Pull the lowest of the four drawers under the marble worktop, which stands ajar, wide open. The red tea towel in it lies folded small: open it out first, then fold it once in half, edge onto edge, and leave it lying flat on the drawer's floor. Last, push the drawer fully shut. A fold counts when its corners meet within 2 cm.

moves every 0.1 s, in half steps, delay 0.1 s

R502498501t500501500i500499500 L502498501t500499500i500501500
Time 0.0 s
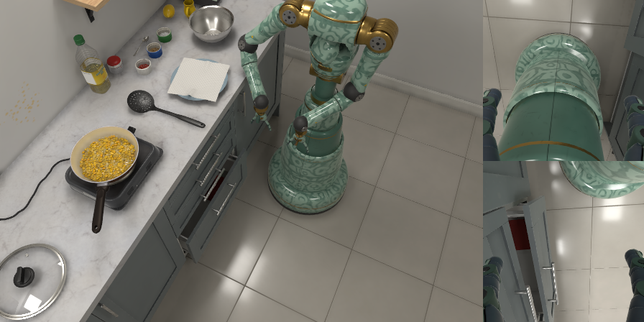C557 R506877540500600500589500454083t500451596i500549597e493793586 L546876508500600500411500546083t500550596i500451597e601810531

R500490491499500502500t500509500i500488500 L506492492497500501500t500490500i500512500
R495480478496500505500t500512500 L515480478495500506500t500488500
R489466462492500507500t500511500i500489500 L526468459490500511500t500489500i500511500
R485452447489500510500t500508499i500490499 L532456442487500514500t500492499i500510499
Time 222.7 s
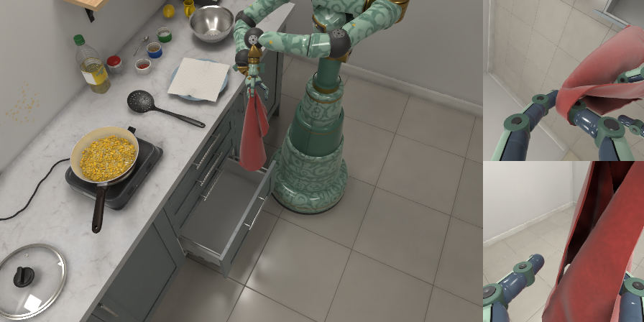C557 R503764482531524408405500468028t500481597i500519597e492761584 L496747474494583444507556583000t500500596i500494599e562713492

hold
hold
hold
hold
hold
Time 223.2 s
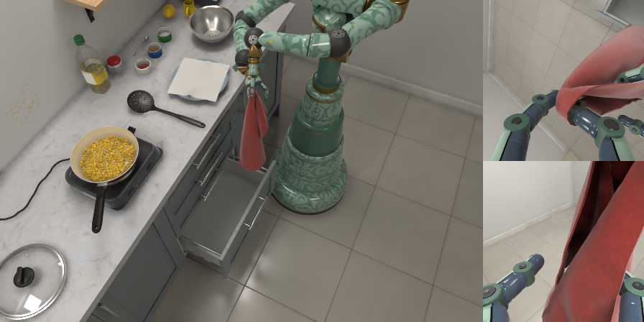C557 R503764482531524408405500468028t500481597i500519597e492761584 L496747474494583444507556583000t500500596i500494599e562713492

hold
hold
hold
hold
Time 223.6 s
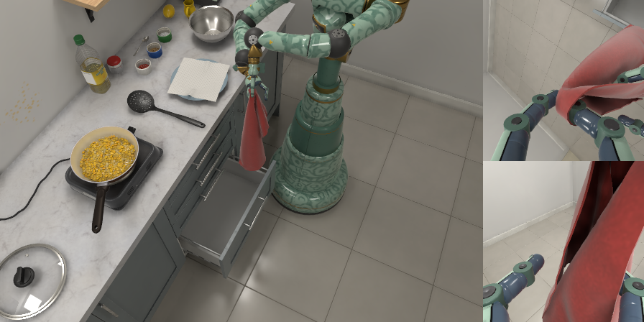C557 R503764482531524408405500468028t500481597i500519597e492761584 L496747474494583444507556583000t500500596i500494599e562713492

hold
hold
R508498502 L508498502503492499500
R512498499 L512496502503486499500
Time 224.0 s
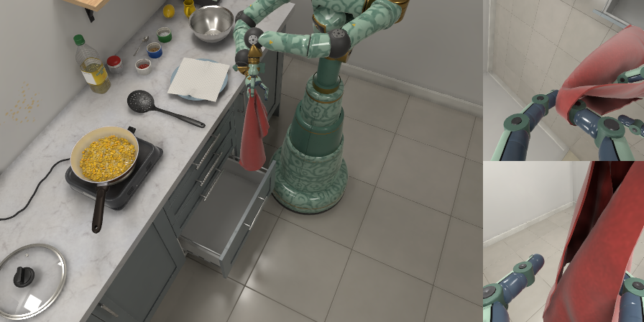C557 R503764482531524408405500468028t500481597i500519597e492762584 L496747474496583445505555583000t500500596i500494599e561713492

R514498499 L513496500502484501500
R516498499 L516498499504482502500
R518498500 L516498499504480502500
R518498500 L516498499504480502500
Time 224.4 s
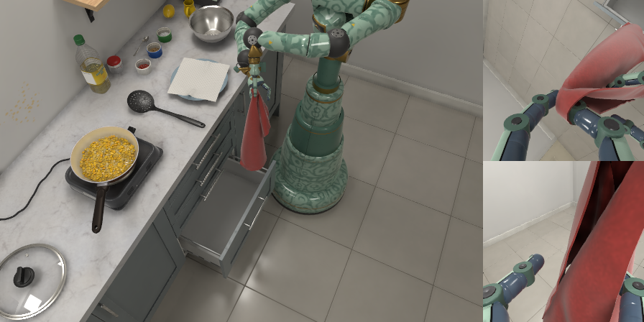C557 R505764481531524408405500468028t500481597i500519597e493763584 L499747474503584447494554584000t500500596i500495599e561713493

R515498501 L515498501504480502500
R515498501 L515498501504480500500
R516498499 L515496501504480500500
R516498499 L515496501504482502500
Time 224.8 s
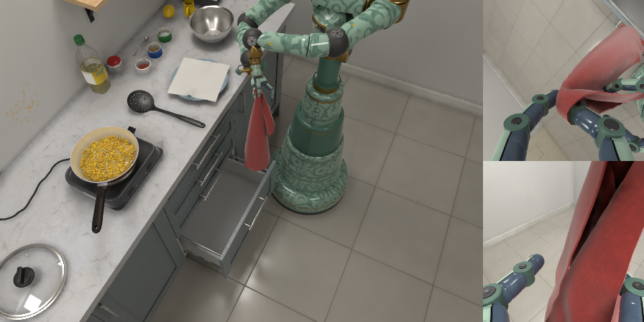C557 R508764481531524408405500468028t500481597i500519597e494764583 L501747474510586450481551584000t500500596i500494599e560713493

R518498500 L516498499502482501500
R518500500 L516498499502480501500
R515500501 L515496501504480502500
R515498501 L515496501504480502500
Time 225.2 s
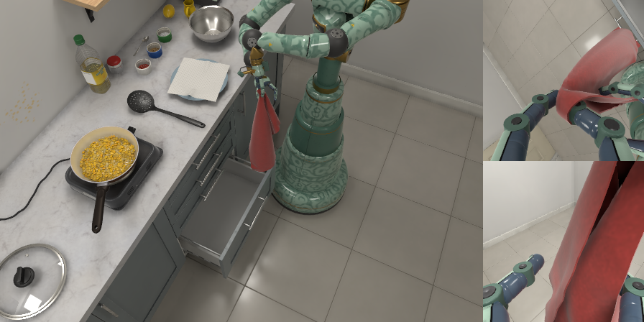C557 R511764481531524408405500468028t500481597i500519597e496765583 L504746474516587454468549581000t500500596i500494599e560713494

R516498499 L516498499504480500500
R516498499 L518498500504482500500e497488501
R515498501 L515498501504482502500
R516498499 L516496499502480501500
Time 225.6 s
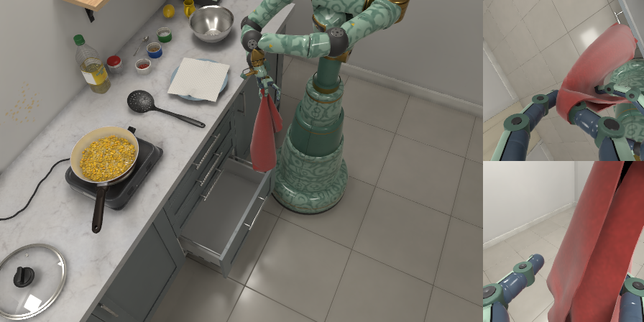C557 R514764481531524408405500468028t500481597i500519597e498767582 L506746473522589459457546577000t500500596i500494599e560712493

R516498499 L515498501504480502500
R515498501 L515498501504482502500e500492500
R515498501 L515498501502484501500e500490500
R513498500 L513496500502486501500
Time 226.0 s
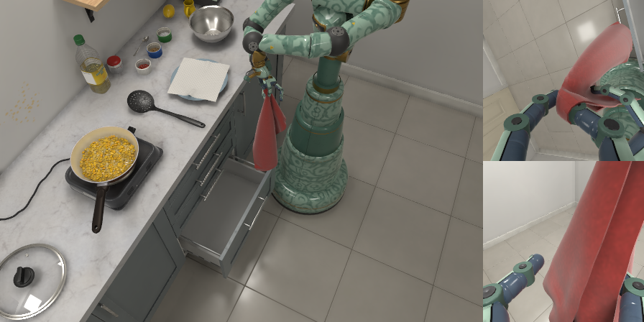C557 R516764481531524408405500468028t500481597i500519597e500768582 L509746473527590464446544571000t500500596i500495599e561711493

hold
hold
hold
hold
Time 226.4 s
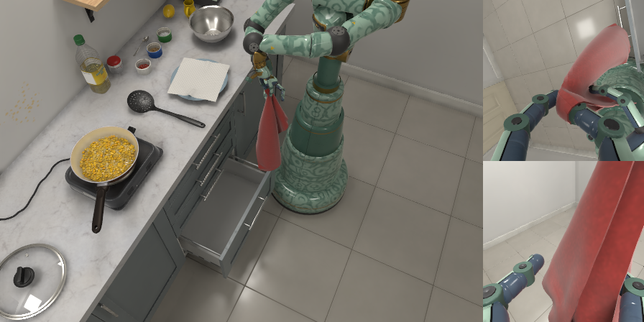C557 R517764481531524408405500468028t500481597i500519597e500768582 L509746473527590466444544570000t500500596i500495599e561711493

hold
L506498501
hold
L505498503
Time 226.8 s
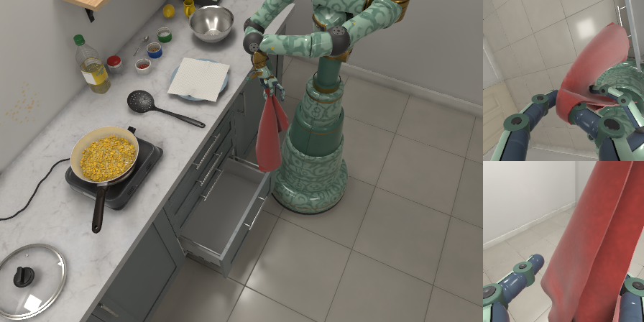C557 R517764481531524408405500468028t500481597i500519597e500768582 L509746473527590466444544570000t500500596i500494599e561711493

hold
hold
hold
hold
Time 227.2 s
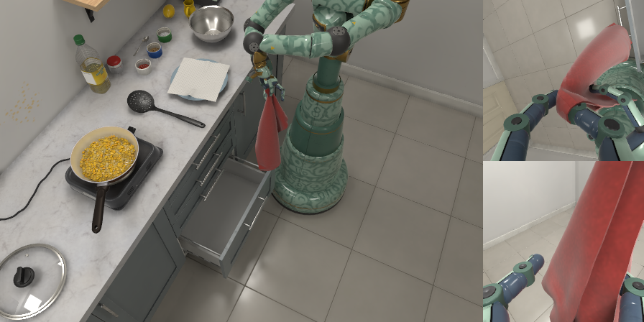C557 R517764481531524408405500468028t500481597i500519597e500768582 L509746473527590466444544570000t500500596i500494599e561711493

hold
hold
hold
hold
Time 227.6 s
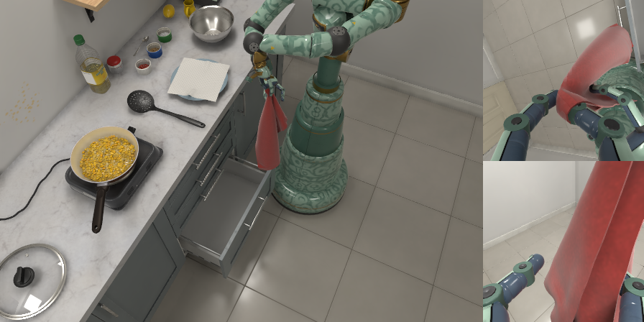C557 R517764481531524408405500468028t500481597i500519597e500768582 L509746473527590466444544570000t500500596i500494599e561711493

hold
hold
hold
hold
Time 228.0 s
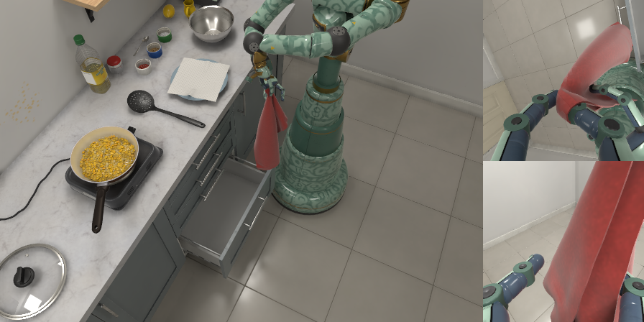C557 R517764481531524408405500468028t500481597i500519597e500768582 L509746473527590466444544570000t500500596i500494599e561711493

hold
hold
hold
hold
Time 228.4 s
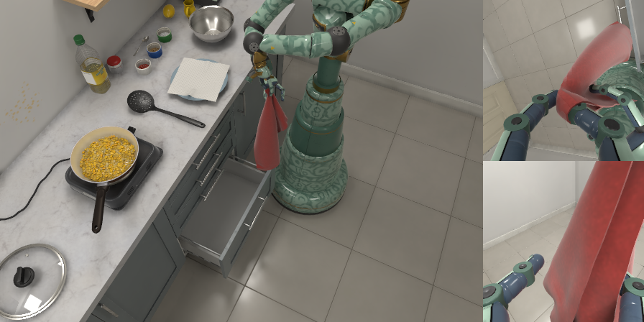C557 R517764481531524408405500468028t500481597i500519597e500768582 L509746473527590466444544570000t500500596i500494599e561711493

hold
hold
hold
hold
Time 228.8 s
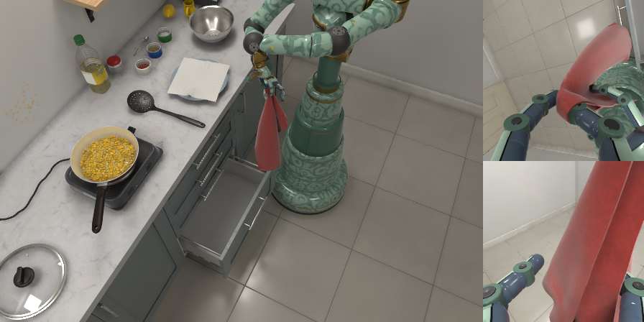C557 R517764481531524408405500468028t500481597i500519597e500768582 L509746473527590466444544570000t500500596i500494599e561711493

hold
hold
hold
hold
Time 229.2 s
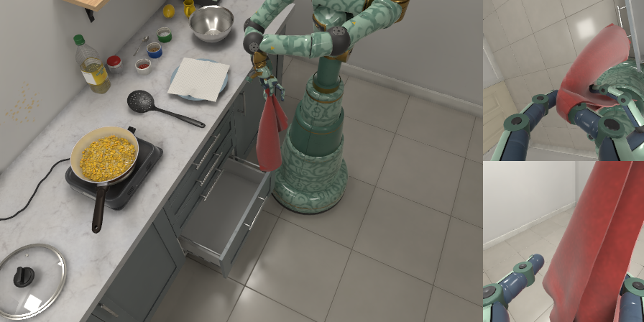C557 R517764481531524408405500468028t500481597i500519597e500768582 L509746473527590466444544570000t500500596i500494599e561711493

hold
hold
hold
R504506500500504500500 L506506501500494500500
R507514499500510500500 L506514501500488500500
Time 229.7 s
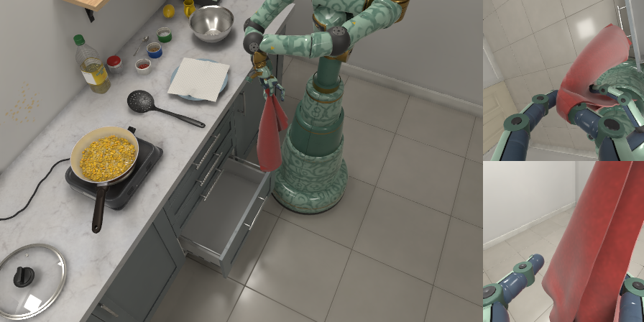C557 R517764481531524408405500468028t500481597i500519597e501769582 L509746473528590466443544570000t500500596i500494599e561711493

R507518499500512500500 L504516502500486500500
R507518499500510500500 L504518502500488500500
R505518498500510500500 L504518502500486500500
R505518498500512500500 L504518502500486500500
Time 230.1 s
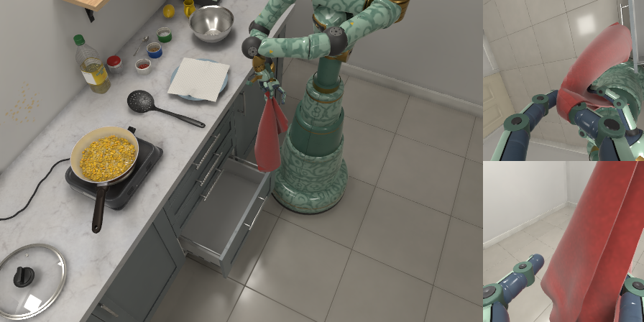C557 R518768480524524406403500475028t500481597i500519597e507772582 L509750473531590469437544564000t500500596i500494599e559713496

R507518499500512500500 L505518503500486500500
R508518497500510500500 L506518501499486502500
R506516497500508500500 L506516501499488502500
R505512498500508500500 L506512501500490500500
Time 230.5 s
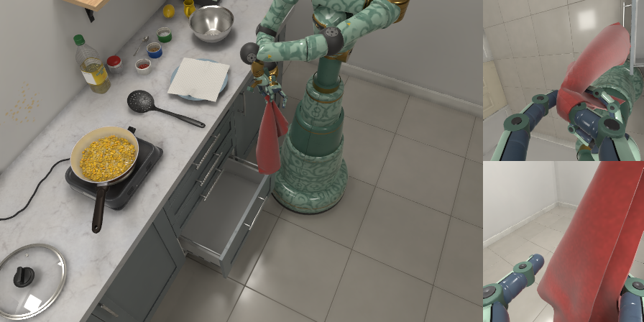C557 R518773479516524404401500483028t500481597i500519597e514775582 L509755473534590472430544557000t500500596i500494599e557716498

L505506503
R504500502
hold
hold
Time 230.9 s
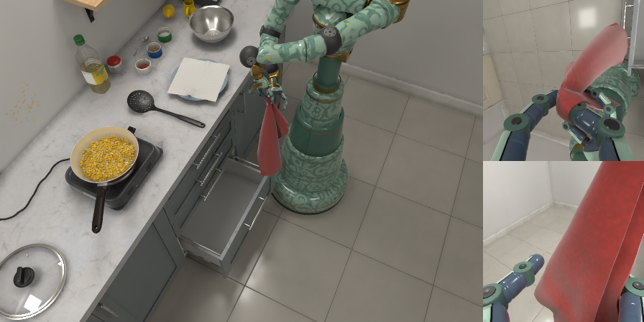C557 R518774479513524404401500486028t500481597i500519597e516776583 L510756473535590474428544554000t500500596i500494599e557716499

hold
hold
R503498499
hold
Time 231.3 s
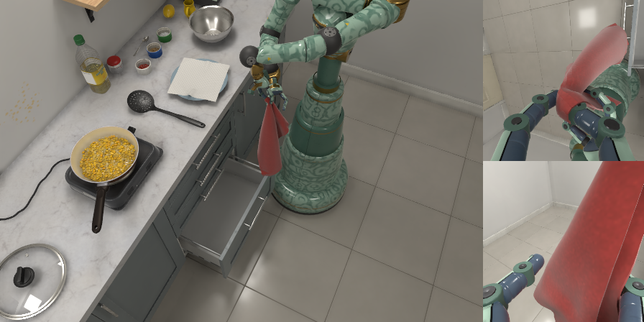C557 R518774479514524404401500486028t500481597i500519597e516776582 L510756473535590474428544555000t500500596i500494599e557716499

hold
hold
hold
hold
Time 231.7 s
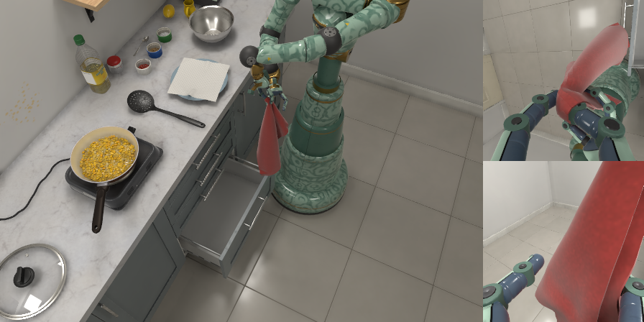C557 R518774479514524404401500486028t500481597i500519597e516776582 L510756473535590474428544555000t500500596i500494599e557716499

hold
hold
hold
hold
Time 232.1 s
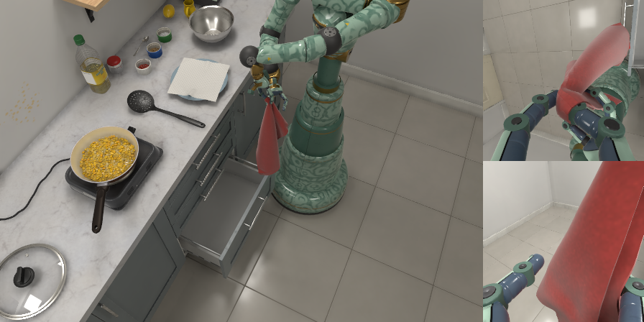C557 R518774479514524404401500486028t500481597i500519597e516776582 L510756473535590474428544555000t500500596i500494599e557716499

hold
R504498500499506502500t500502499i500498499
R505498498499512502500t500508498i500490498
R505498498500512500500t500503500i500496500
R505498498500510500500t500505499i500493499e521512491
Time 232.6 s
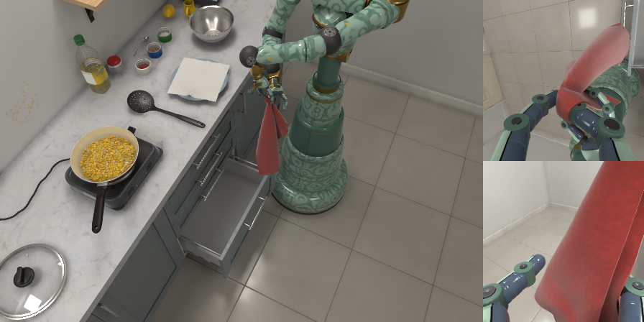C557 R518774479508524403400500492020t500485596i500515596e522778582 L510756473535590474428544555000t500500596i500494599e557716499

Rt500503501i500498501
R502498501t500504501i500496501
R499498502t500504501i500497501
Rt500505500i500495500
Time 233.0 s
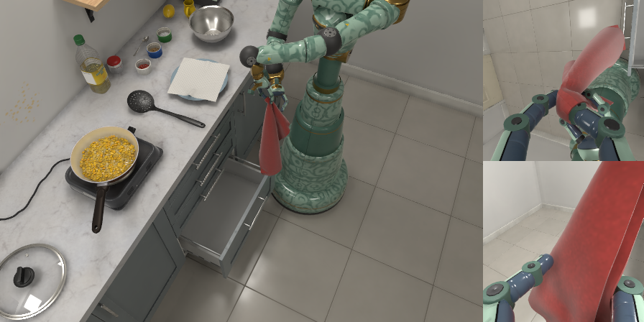C557 R518774478505524403400500495012t500489597i500512597e523779581 L510756473535590474428544555000t500500596i500494599e557716499

Rt500506500i500494500
Rt500506500i500494500
Rt500506500i500495500
R502498501t500506500i500494500
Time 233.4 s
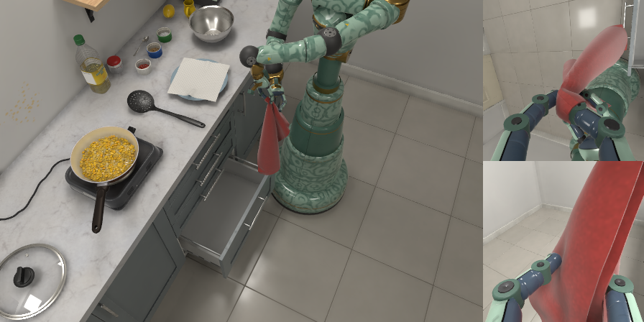C557 R518774478505524403400500495001t500495597i500506597e523779581 L510756473535590474428544555000t500500596i500494599e557716499

Rt500507499i500493499
Ri500492499
Rt500506497i500492497
Rt500514492i500480489
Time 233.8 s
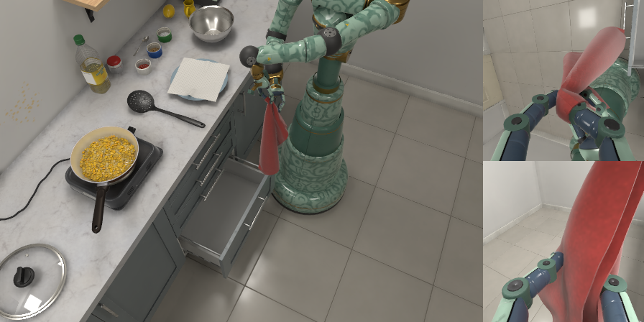C557 R518774478505524403400500495000t500496599i500506599e523779581 L510756473535590474428544555000t500500596i500494599e557716499

Rt500521486i500471480
Rt500524484i500468476
Ri500469476
Rt500524484
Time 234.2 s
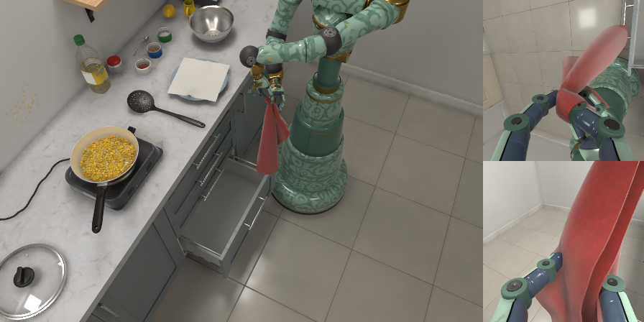C557 R518774478505524403400500495000t500496598i500505598e523779581 L510756473535590474428544555000t500500596i500494599e557716499

hold
hold
hold
hold
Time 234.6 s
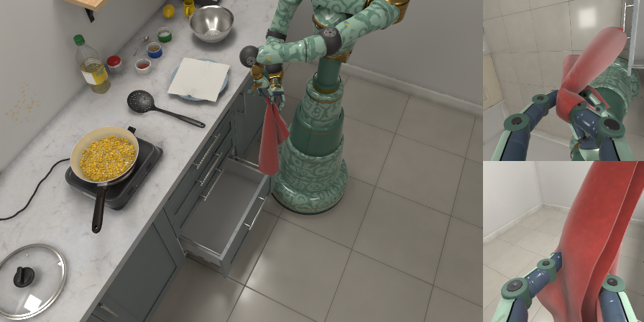C557 R518774478505524403400500495000t500496598i500505598e523779581 L510756473535590474428544555000t500500596i500494599e557716499

hold
hold
hold
hold
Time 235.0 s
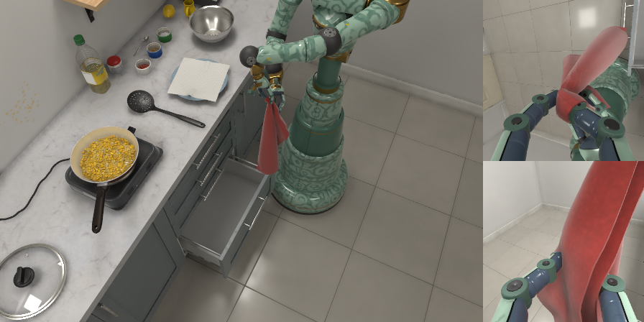C557 R518774478505524403400500495000t500496598i500505598e523779581 L510756473535590474428544555000t500500596i500494599e557716499

hold
hold
hold
hold
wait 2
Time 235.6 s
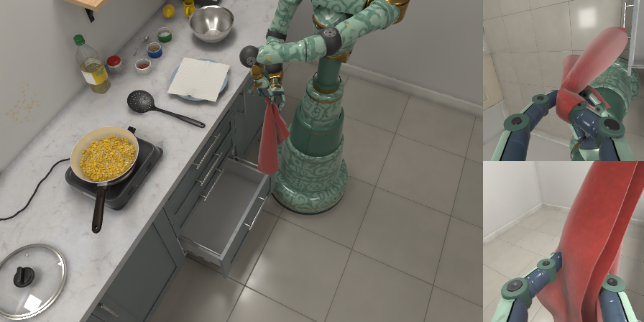C557 R518774478505524403400500495000t500496598i500505598e523779581 L510756473535590474428544555000t500500596i500494599e557716499

hold
hold
hold
hold
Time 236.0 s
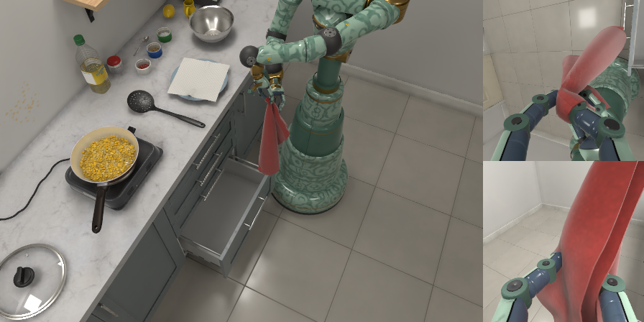C557 R518774478505524403400500495000t500496598i500505598e523779581 L510756473535590474428544555000t500500596i500494599e557716499

hold
R497496505504494500500 L504496502501498503500
R491494509508486502500 L502494501504498505500
R485492510512482504500 L502492501505498507500e504488493
R483488511512478504500 L504492502505498507500
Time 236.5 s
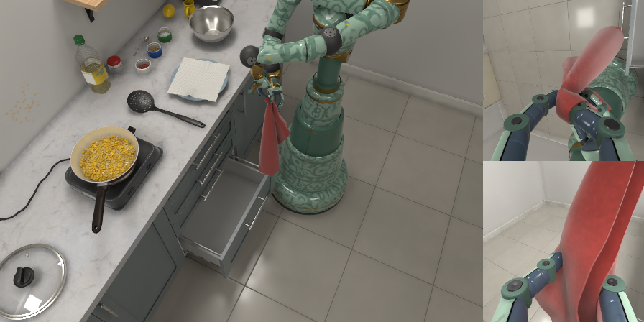C557 R516773480511528405401499488000t500496598i500505598e514776582 L509756473533591476427541555000t500500596i500494599e557715498

R485488512512478504500 L506492501505498507500
R485488512512478502500 L504492500505498507500
R483488511512478502500 L504490502505498507500
R481488510512478504500 L504490502505498507500
